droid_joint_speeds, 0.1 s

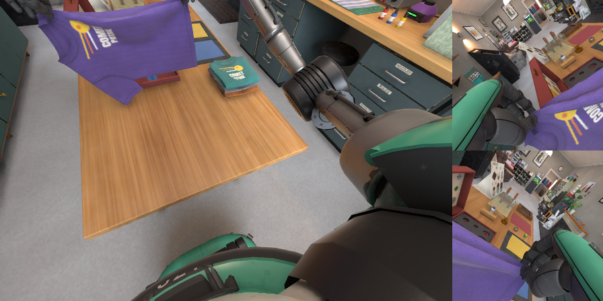R joints 73 24 -33 76 23 -70 26, 744 -202 294, 38 -2 -93, 93 -3 38, 0, tips 16 48 120, 21 60 126, 4 56 125, -12 52 122, -28 54 109. L joints 91 29 -66 75 37 -63 46, 741 128 293, 38 0 -93, -93 1 -38, 0, tips 21 -48 121, 22 -63 127, 3 -52 124, -12 -51 122, -27 -53 109. Torso joints 227. Base. Head -25 50. Camera 130 -33 484, 47 -28 -84, -42 -90 6

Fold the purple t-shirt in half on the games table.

[-0.25, 0.16, 0.04, 0.49, -0.02, -0.16, 0.14, 1.00, 0.000, 0.000, 0.000, 0.000, 0.000, 0.000, 0.000, 0.000, 0.000, 0.000, 0.000, 0.000, 0.000, 0.000, 0.000, -0.14, 0.25, 0.01, 0.54, -0.16, -0.14, 0.24, 1.00, 0.000, 0.000, 0.000, 0.000, 0.000, 0.000, 0.000, 0.000, 0.000, 0.000, 0.000, 0.000, 0.000, 0.000, 0.000, 0.000, 0.000, 0.000, 0.00, 0.00, 0.00]
